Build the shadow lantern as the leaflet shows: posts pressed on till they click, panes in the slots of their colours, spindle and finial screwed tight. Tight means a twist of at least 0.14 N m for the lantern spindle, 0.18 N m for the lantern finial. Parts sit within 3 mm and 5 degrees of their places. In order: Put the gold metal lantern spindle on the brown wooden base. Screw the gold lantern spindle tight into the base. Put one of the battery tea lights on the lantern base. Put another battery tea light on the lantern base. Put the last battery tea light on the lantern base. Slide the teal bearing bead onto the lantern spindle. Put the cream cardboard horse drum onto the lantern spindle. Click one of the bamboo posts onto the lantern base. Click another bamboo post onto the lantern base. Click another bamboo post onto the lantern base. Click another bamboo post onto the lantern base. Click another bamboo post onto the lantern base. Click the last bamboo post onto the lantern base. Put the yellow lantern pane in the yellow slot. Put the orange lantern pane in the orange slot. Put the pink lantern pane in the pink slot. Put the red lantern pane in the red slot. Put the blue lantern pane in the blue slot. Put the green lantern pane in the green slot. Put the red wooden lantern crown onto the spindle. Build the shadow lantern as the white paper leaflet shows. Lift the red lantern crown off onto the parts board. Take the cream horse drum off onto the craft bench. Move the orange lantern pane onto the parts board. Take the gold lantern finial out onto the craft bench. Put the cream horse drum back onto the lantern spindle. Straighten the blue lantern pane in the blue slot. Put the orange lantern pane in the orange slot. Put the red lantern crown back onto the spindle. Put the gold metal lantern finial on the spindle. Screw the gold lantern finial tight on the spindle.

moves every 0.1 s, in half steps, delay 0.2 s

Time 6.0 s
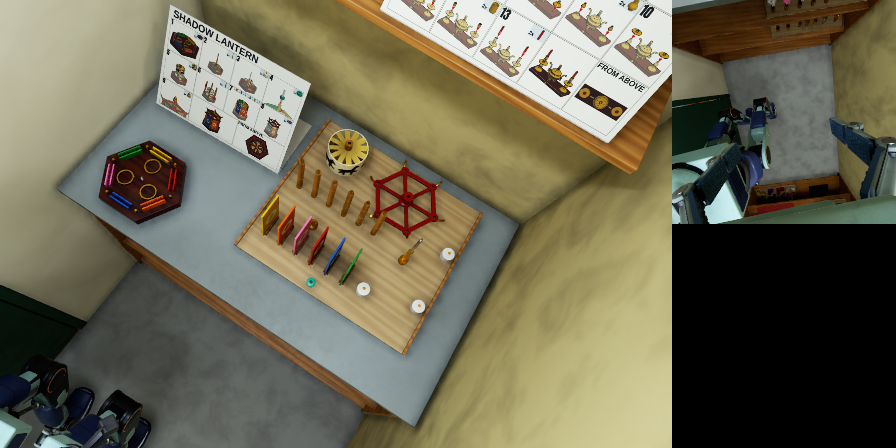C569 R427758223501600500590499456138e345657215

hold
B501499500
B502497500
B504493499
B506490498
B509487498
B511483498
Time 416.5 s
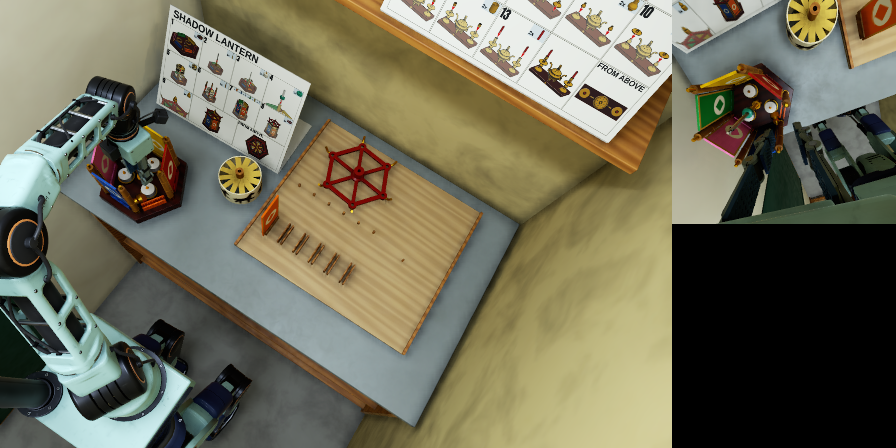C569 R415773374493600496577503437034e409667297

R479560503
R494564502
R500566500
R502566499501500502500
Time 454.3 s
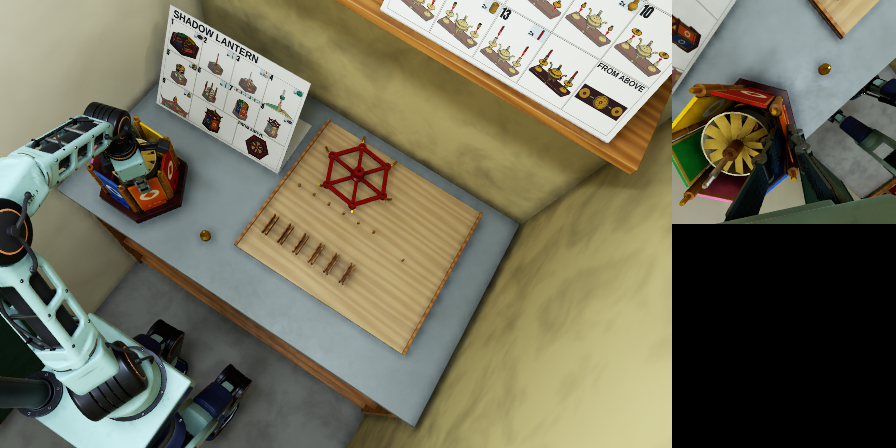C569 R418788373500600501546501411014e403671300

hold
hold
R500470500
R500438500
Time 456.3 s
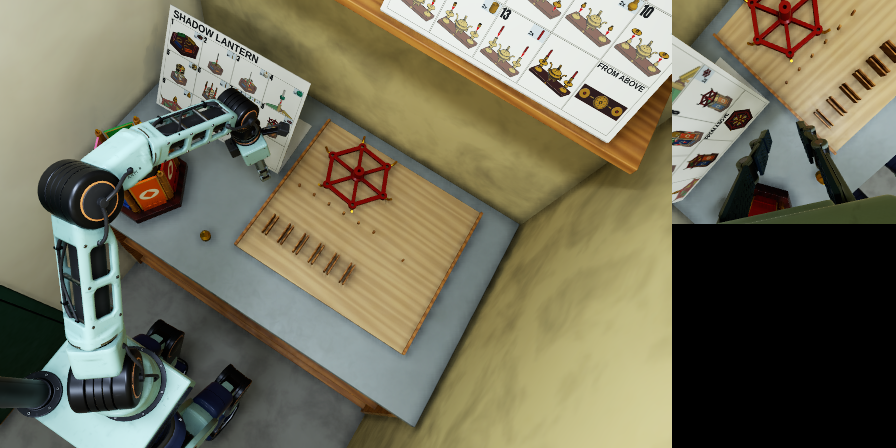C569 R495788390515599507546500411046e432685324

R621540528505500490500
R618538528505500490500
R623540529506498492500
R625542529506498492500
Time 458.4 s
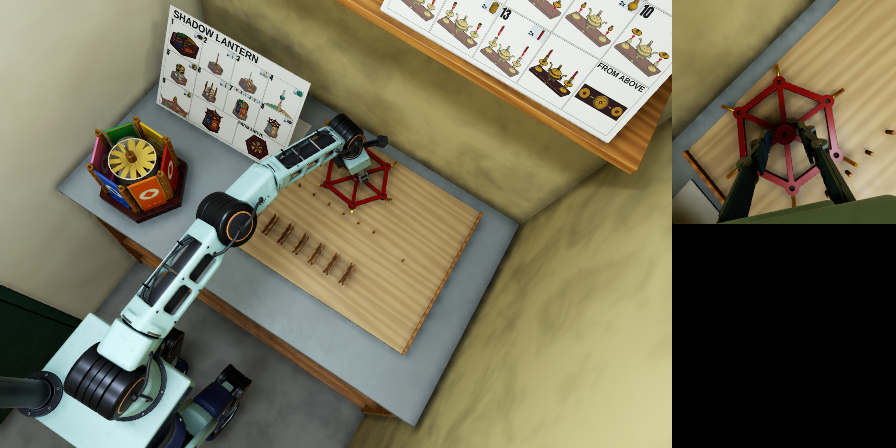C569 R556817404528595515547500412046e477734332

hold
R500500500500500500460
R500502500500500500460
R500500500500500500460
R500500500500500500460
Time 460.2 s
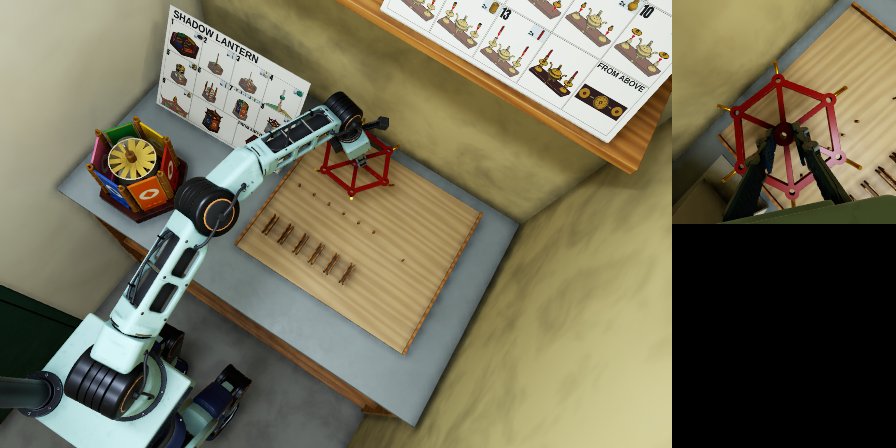C569 R548786401527595516548501412029e462706330

R382470461497498500500
R382474461
R378474462498498501500
R378472468
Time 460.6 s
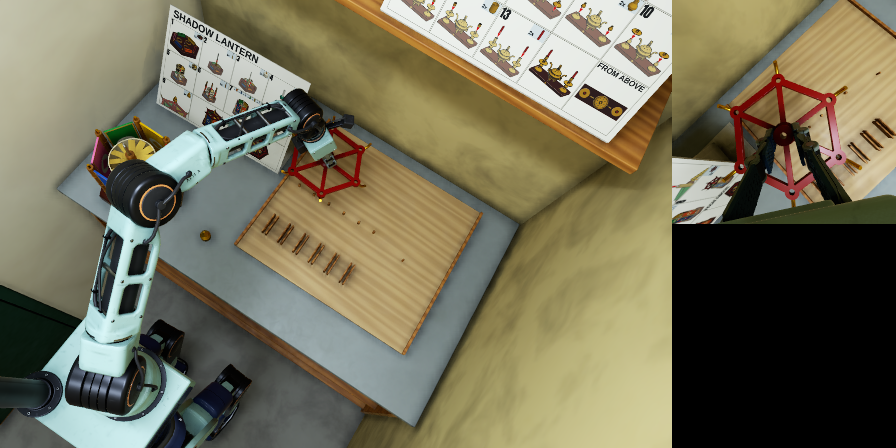C569 R524779393528595516550500413029e440685323

R379472472497498503500
R378474478496496501500
R377474482e429466448
R376472488498498501500e434474451
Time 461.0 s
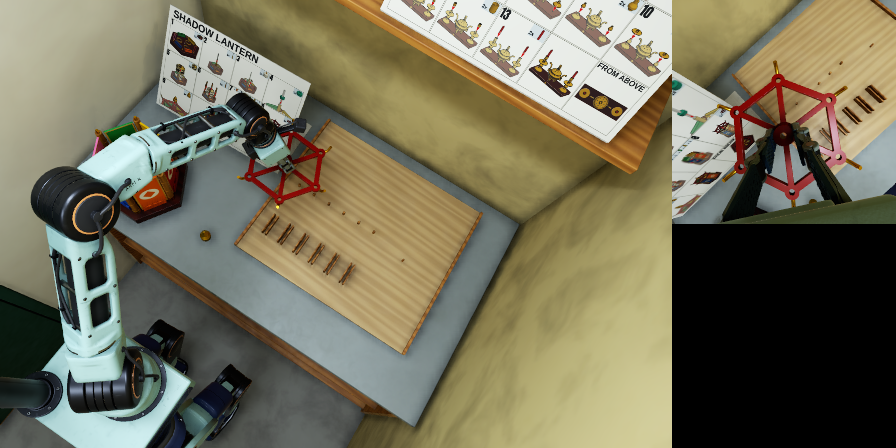C569 R497773386527595517551501414029e424673310

R374472495498498501500e444478450
R374472500497498500500
R378472505497498500500
R376472512500498500500
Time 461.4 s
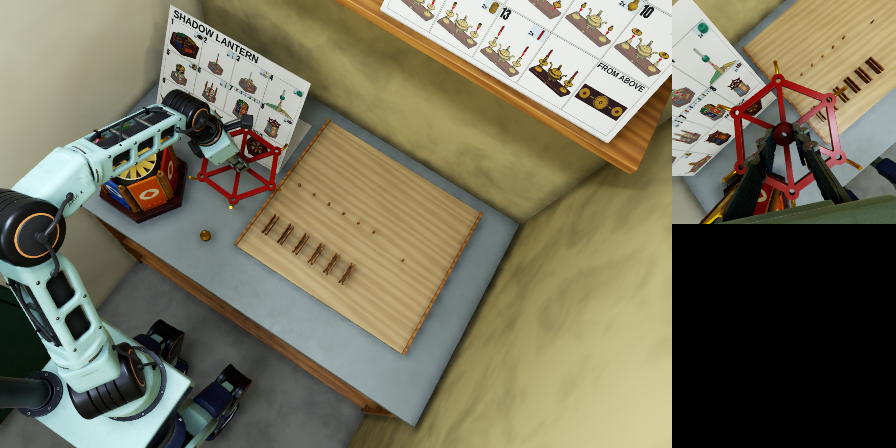C569 R469767383527595517553500415029e411667299

R374472516500498500500
R374474519500496500500
R378474520
R377474519498498501500e455516497
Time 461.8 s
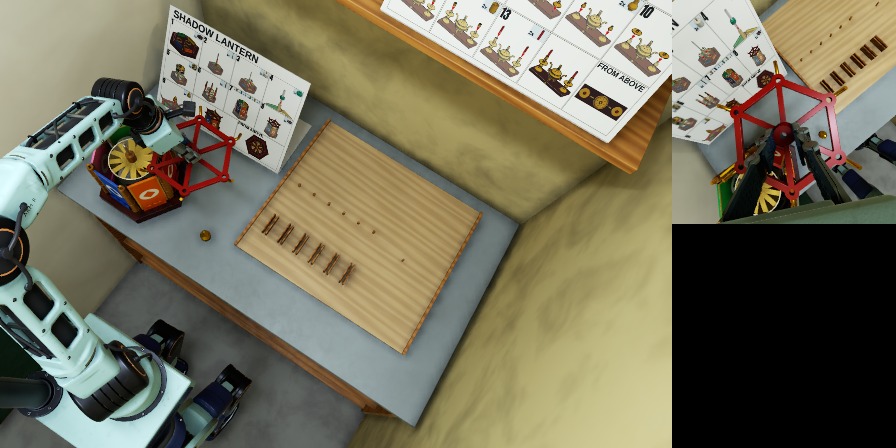C569 R441760386527595517555500416029e402667292

R378476518498496501500e453520501
R401492517
R428510512
R461530507
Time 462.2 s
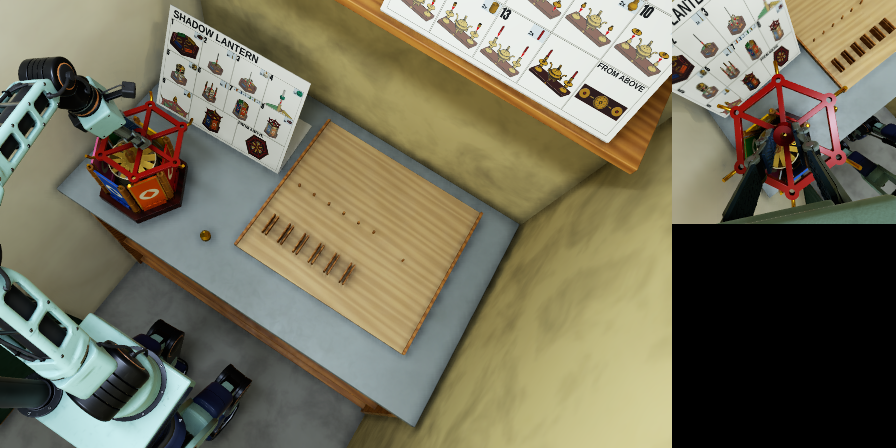C569 R415755390526595517557499418029e393671292

R489538502
R502526499
R503508500
hold
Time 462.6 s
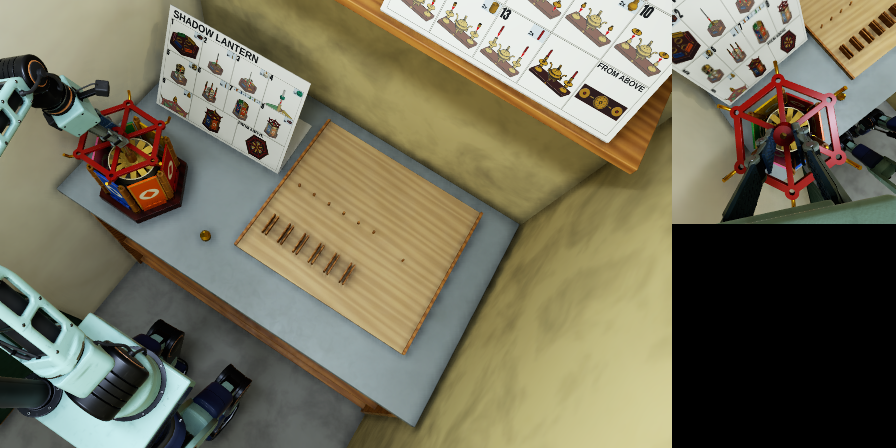C569 R407762391526595517557499418029e390673294

hold
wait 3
R500502500
R500506500503500500500
R500510500
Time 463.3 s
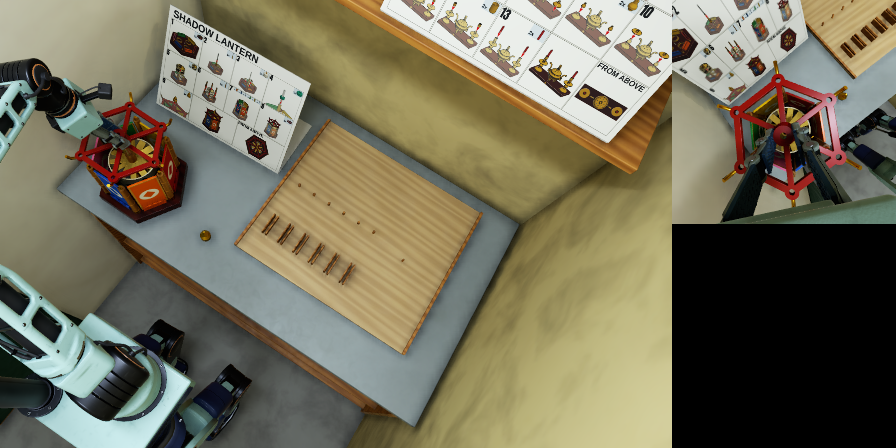C569 R408762391526595517557500418029e390673294

R500510500
R500512500
R500512500
R500510500
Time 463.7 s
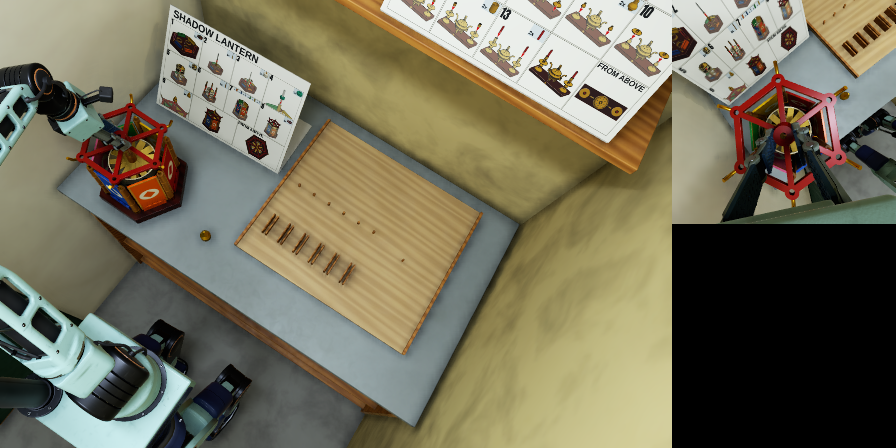C569 R408764391526595519557501418029e389673294

R502510499
R502510499
R500510500
R498510501
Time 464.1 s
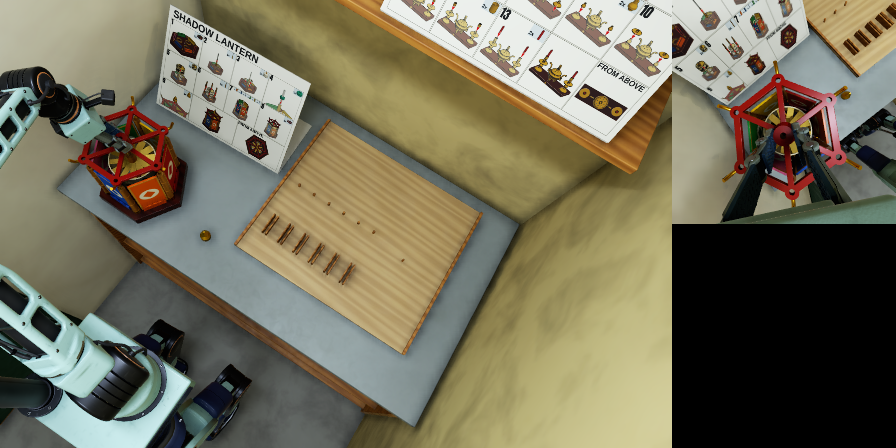C569 R408767391526595518557501418029e389673294

R500510500
R500510500
R499510498
R499512498
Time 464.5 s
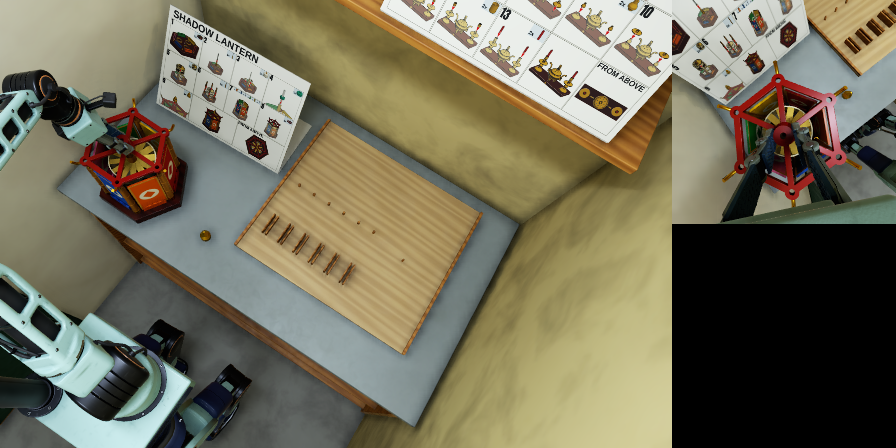C569 R408769391526595519557501418029e389674295

R500510500
R500510500
R500510500
R500510500
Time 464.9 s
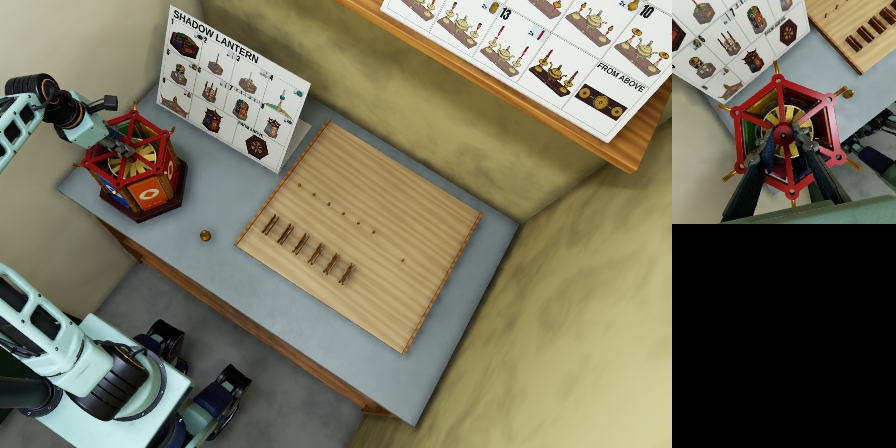C569 R408771391525595518557501418029e388675295

R500510500
R500510500
R500510500
R500510500
